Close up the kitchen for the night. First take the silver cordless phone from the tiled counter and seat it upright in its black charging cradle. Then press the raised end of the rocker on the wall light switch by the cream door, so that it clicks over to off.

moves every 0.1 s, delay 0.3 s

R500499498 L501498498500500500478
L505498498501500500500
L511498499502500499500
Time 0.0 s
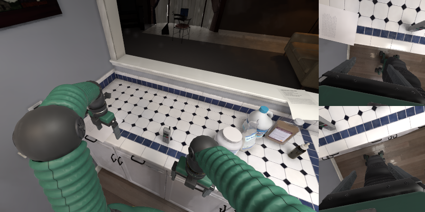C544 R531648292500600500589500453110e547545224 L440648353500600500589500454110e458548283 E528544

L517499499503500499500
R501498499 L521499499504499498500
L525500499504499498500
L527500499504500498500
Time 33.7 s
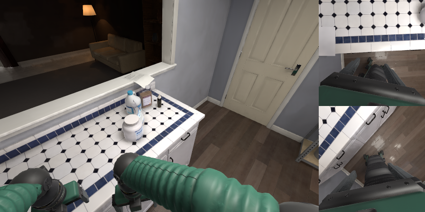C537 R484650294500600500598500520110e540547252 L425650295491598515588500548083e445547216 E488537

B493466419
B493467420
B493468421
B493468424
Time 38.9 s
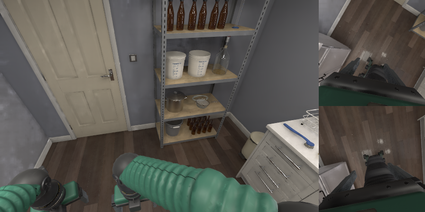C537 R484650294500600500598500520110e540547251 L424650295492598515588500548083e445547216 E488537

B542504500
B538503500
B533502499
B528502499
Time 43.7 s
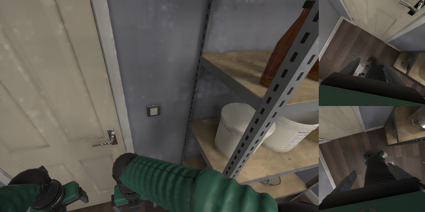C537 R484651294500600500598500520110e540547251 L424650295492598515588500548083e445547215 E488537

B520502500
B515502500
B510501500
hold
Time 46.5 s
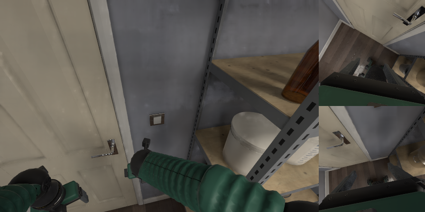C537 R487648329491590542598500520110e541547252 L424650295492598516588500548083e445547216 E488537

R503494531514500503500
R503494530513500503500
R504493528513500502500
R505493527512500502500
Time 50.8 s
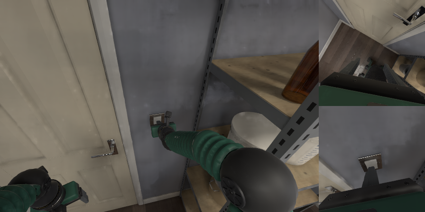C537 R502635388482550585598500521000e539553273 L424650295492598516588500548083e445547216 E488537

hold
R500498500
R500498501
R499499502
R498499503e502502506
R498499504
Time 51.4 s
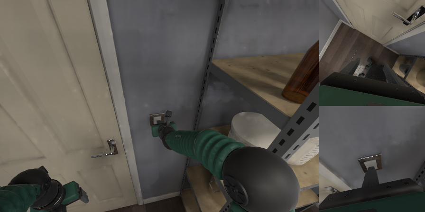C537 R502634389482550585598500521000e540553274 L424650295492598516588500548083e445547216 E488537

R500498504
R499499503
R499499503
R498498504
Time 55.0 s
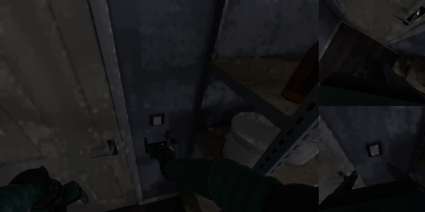C537 R500636362482549585598500521109e544548256 L424650295492598516588500548083e445547216 E488537

hold
hold
hold
hold
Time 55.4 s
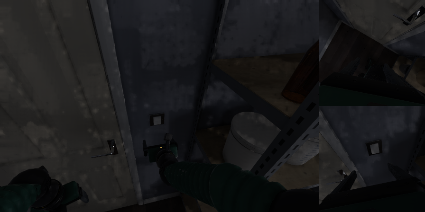C537 R500636359482549585598500521109e544547255 L424650295492598516588500548083e445547216 E488537

hold
hold
hold
hold
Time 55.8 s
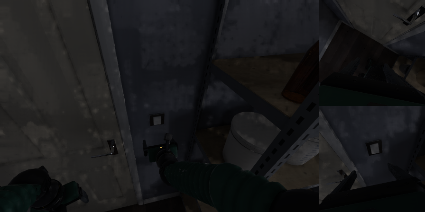C537 R500636359482550585598500521109e544547255 L424650295492598516588500548083e445547216 E488537

hold
hold
hold
hold
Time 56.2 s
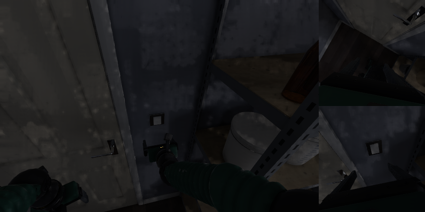C537 R500636359482550585598500521109e544547255 L424650295492598516588500548083e445547216 E488537

done
